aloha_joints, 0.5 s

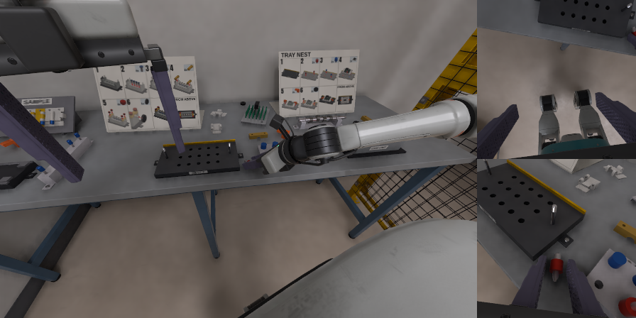R joints -52 107 36 135 -137 42 -115, 480 -246 22, 67 22 -71, 32 -95 0, 34. L joints 111 14 -68 90 -67 115 -95, 371 30 249, 0 0 -100, 0 -100 0, 128. Torso joints 280. Base. Head -26 43. Camera 145 -36 405, 66 -32 -68, -44 -90 0
[1.944, 0.239, -1.192, 1.570, -1.170, 2.010, -1.650, 1.00, -0.906, 1.875, 0.635, 2.358, -2.389, 0.726, -2.008, 0.27, 0.280, 0.000, 0.000, 0.000, -0.450, 0.749]

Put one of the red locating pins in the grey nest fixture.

[1.944, 0.239, -1.192, 1.569, -1.170, 2.010, -1.650, 1.00, -0.914, 1.880, 0.634, 2.352, -2.397, 0.719, -2.003, 0.20, 0.280, 0.000, 0.000, 0.000, -0.448, 0.749]
